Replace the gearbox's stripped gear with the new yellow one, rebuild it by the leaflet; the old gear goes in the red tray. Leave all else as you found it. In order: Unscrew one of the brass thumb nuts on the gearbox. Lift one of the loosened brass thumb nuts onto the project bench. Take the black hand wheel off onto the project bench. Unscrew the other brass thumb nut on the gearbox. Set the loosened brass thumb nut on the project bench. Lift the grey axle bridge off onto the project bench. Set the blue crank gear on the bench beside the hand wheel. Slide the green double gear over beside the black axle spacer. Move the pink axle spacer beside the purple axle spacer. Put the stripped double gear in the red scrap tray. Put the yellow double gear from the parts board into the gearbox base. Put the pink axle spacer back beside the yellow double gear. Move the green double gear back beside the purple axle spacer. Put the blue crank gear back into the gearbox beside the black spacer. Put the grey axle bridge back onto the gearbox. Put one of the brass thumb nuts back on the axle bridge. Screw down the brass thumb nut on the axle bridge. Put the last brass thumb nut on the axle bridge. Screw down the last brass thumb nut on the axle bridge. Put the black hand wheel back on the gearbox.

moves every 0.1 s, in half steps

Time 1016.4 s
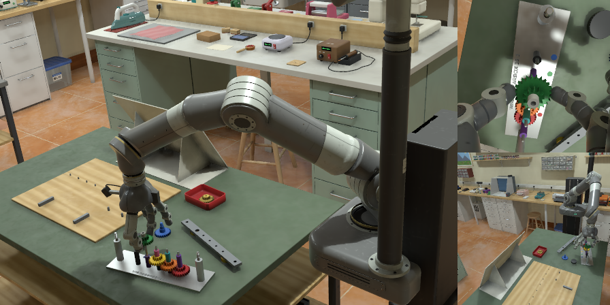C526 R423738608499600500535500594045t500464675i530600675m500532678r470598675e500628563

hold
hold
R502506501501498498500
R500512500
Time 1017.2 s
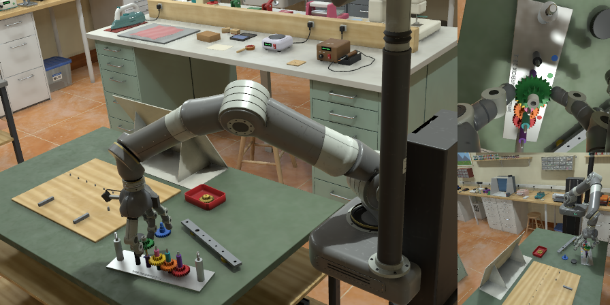C526 R422741608501600501534498594045t500464675i530599675m500532678r470594676e499630562

hold
hold
R500514500
R500526500
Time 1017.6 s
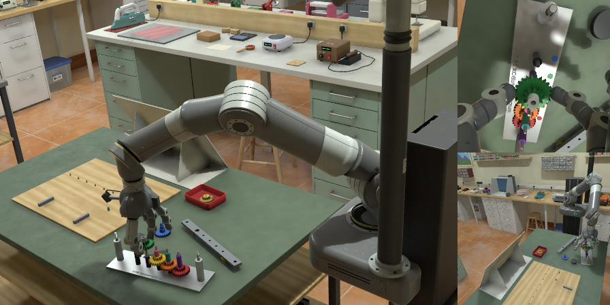C526 R422743608501600501534499594045t500464675i530599675m500532678r470594676e498630562

R500532500
R500530500
R500524500
R500516500
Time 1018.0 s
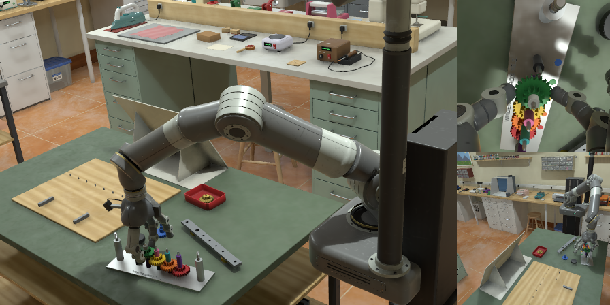C526 R422749608501600501534499594045t500464675i530599675m500532678r470594676e496633562

R502508501
hold
R500500500
hold
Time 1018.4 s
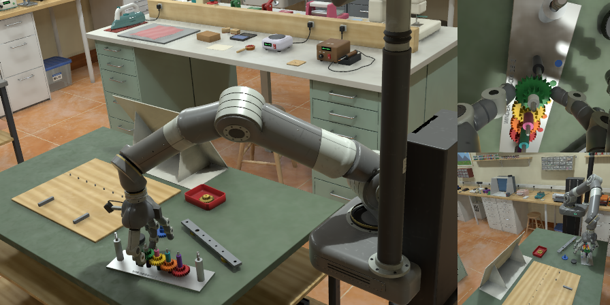C526 R423750608501600501534499594045t500464675i530599675m500532678r470594676e496634562

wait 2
Rt500507498m500489497
Rt500501500m500499500
Rt500498500m500501500
R500498500t500497500m500502500
R500482500t500496500m500503500
